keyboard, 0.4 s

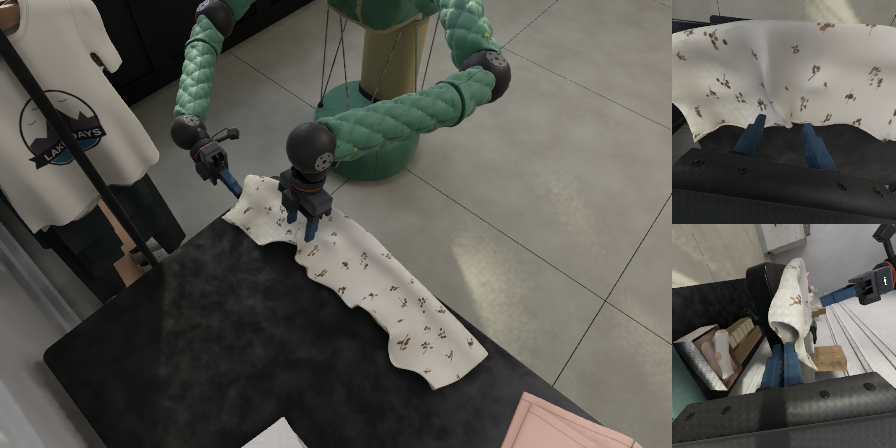R -222 849 647, 65 22 -73, 15 -98 -16, 3. L -62 774 500, -13 98 -15, 64 -3 -77, 50. Camera 1680, 1 84 55, 100 -2 0

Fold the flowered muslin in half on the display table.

R> x3 L> a2 r1 w4 k1 q6 j2
